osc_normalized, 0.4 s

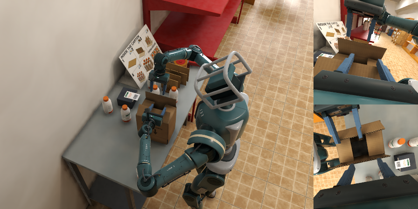R 424 -91 1183, -1 27 -96, 100 5 0, 66. L 382 1 1149, 4 -98 -20, -100 -5 0, 66. Base. Camera -14 929 2432, 25 -58 -78, -92 -39 -1

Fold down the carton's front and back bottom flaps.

[0.029, 0.027, -0.046, 0.000, 0.000, 0.000, -0.19, 0.000, 0.000, 0.000, 0.000, 0.000, 0.000, -0.20, 0.000, 0.000, 0.000]
